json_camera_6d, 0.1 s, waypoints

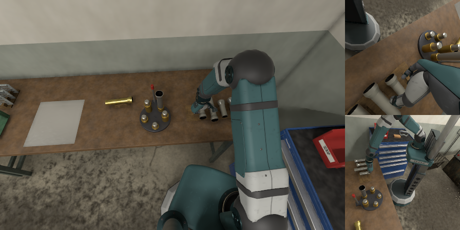R 183 -29 935, 57 14 81, -79 36 50, 36, tips 15 11 124, 15 82 125, 6 44 74. Base. Camera 1737, 0 -48 -88
{"arm": {"position": [0.183, -0.029, 0.935], "rotation": [0.221, 0.925, -0.310, -0.791, 0.356, 0.497], "gripper": 0.036, "thumb": [0.015, 0.011, 0.124], "index": [0.015, 0.082, 0.125], "middle": [0.006, 0.044, 0.074]}, "base": [0.000, 0.000, 0.000]}

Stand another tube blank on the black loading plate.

{"arm": {"position": [0.181, -0.026, 0.941], "rotation": [0.222, 0.925, -0.308, -0.790, 0.356, 0.499], "gripper": 0.036, "thumb": [0.015, 0.012, 0.124], "index": [0.015, 0.082, 0.125], "middle": [0.007, 0.044, 0.074]}, "base": [0.000, 0.000, 0.000]}
